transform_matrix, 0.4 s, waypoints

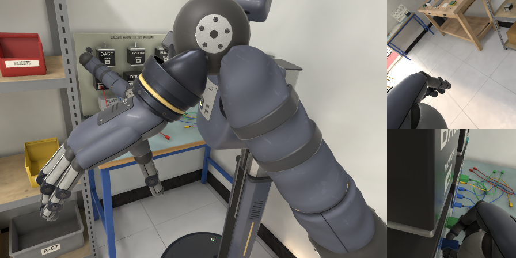R 469 -665 205, 10 -48 -87, -98 -21 1, 3, tips 12 35 123, 15 60 126, 6 45 63, -10 43 56, -22 42 51. L 388 472 441, 0 0 -100, -100 0 0, 96, tips 15 12 123, 21 -106 124, 4 -106 125, -13 -107 122, -28 -104 102. Base. Camera 360 731 666, -24 -86 -46, -97 22 9
right matrix: 0.192 -0.977 0.095 0.469 -0.848 -0.214 -0.484 -0.665 0.493 0.012 -0.870 0.205; gripper: 0.003; thumb: 0.012 0.035 0.123; index: 0.015 0.060 0.126; middle: 0.006 0.045 0.063; ring: -0.010 0.043 0.056; little: -0.022 0.042 0.051
left matrix: 0.000 -1.000 0.000 0.388 -1.000 0.000 -0.002 0.472 0.002 0.000 -1.000 0.441; gripper: 0.096; thumb: 0.015 0.012 0.123; index: 0.021 -0.106 0.124; middle: 0.004 -0.106 0.125; ring: -0.013 -0.107 0.122; little: -0.028 -0.104 0.102
base: 0.000 0.000 0.000

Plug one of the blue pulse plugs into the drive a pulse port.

right matrix: 0.203 -0.974 0.104 0.461 -0.842 -0.228 -0.489 -0.655 0.500 0.011 -0.866 0.211; gripper: 0.009; thumb: 0.011 0.030 0.124; index: 0.014 0.066 0.126; middle: 0.007 0.045 0.063
left matrix: 0.000 -1.000 0.000 0.389 -1.000 0.000 0.000 0.471 0.000 0.000 -1.000 0.441
base: 0.000 0.000 -0.001
